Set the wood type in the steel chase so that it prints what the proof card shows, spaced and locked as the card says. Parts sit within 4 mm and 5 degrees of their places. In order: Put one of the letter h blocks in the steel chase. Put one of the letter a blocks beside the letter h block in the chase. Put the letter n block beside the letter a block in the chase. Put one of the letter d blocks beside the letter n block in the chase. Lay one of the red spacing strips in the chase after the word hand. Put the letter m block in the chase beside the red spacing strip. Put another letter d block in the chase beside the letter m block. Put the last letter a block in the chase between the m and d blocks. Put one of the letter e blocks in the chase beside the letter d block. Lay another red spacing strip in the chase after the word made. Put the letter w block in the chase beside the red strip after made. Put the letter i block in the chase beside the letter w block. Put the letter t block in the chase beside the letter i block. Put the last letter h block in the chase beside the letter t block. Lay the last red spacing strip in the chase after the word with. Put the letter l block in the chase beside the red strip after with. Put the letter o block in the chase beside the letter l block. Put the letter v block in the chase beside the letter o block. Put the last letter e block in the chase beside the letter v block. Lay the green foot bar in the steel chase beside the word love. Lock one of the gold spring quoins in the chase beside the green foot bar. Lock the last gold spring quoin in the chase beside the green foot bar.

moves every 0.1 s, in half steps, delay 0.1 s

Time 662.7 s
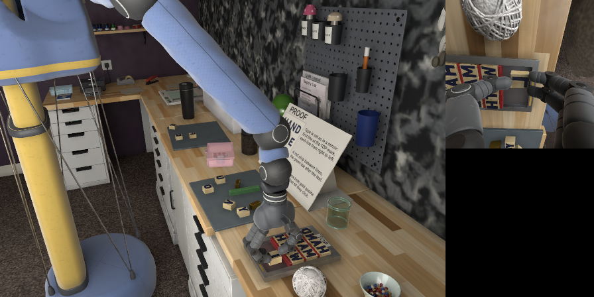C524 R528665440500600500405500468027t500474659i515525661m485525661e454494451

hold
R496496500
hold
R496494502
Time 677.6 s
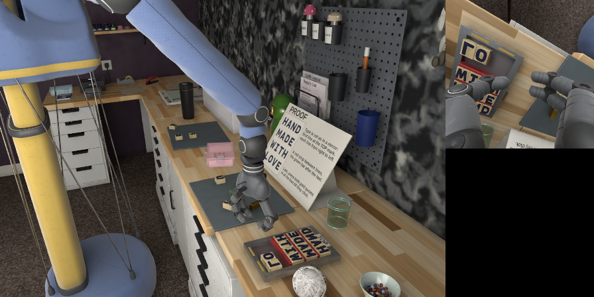C524 R516659472501600500445501584036t500470659i515529660m485529660e446490445

R478496552500584500500e513502509
R480494554502584500500e513504509
R478494552502584500500
R480494554500584500500
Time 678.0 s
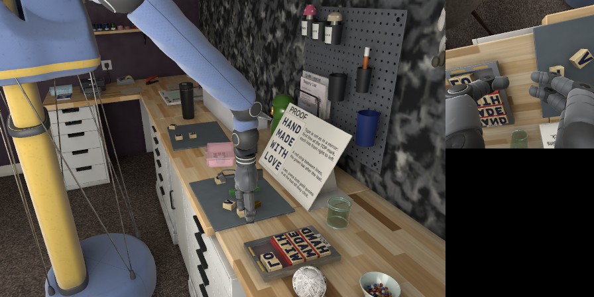C524 R511658483500600499507501600036t500470659i515529660m485529660e447490446

R478496554500584500500
R476494552502584500500
R476492554502584500500
R480494554500584500500
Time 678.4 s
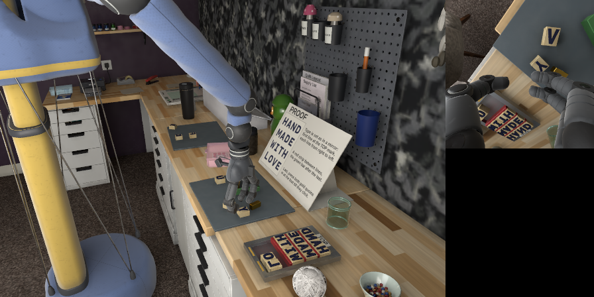C524 R507658493500600499560500580036t500470659i515529660m485529660e448491447

R480498554500584502500
R480500552502584500500
R478502550500586500500e517508513
R476504552500584500500e524514520
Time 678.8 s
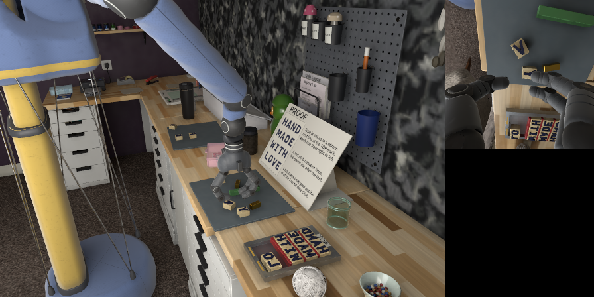C524 R503658506500600500598500519036t500470659i515529660m485529660e452494450

R480508552500582500500e524516520
R481520538500574500500
R488524525500564500500
R491520513502546500500
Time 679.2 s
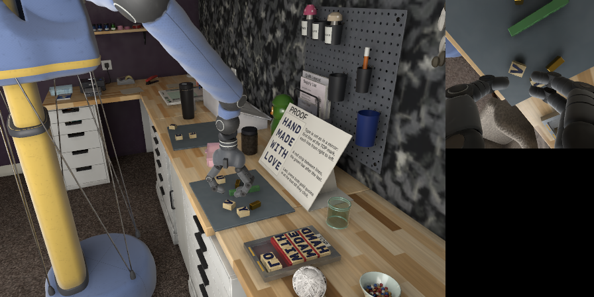C524 R499662516500600499592500461036t500470659i515529660m485529660e456498454

R494512504502528500500
R498506502500512498500
R498502502500504498500
R498500502500500500500
